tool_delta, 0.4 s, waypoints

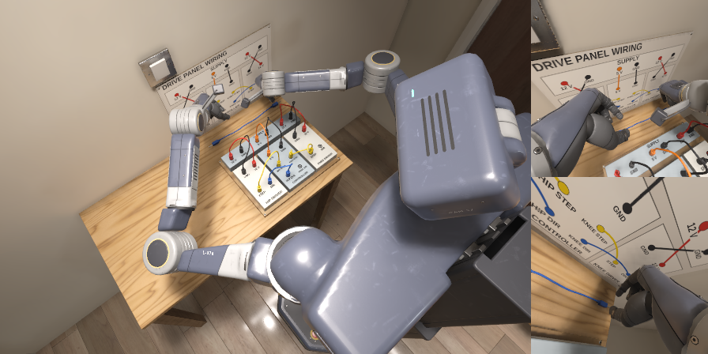R -13 870 779, 25 95 18, -48 -4 88, 10, tips 15 29 125, 15 64 126, 6 44 74, -10 40 66, -21 39 59. L -154 749 608, 49 82 28, 53 -2 -85, 10, tips 15 -29 124, 15 -65 126, 6 -44 74, -10 -40 66, -21 -39 59. Base. Camera 957, -3 89 45, 100 3 0

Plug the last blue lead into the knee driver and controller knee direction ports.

R497511562497462484500t500500500i500500500m500500500r500500500l501500500 L500500500500500500501t500500500i500500500m500500500r500500500l500500500 B500500500
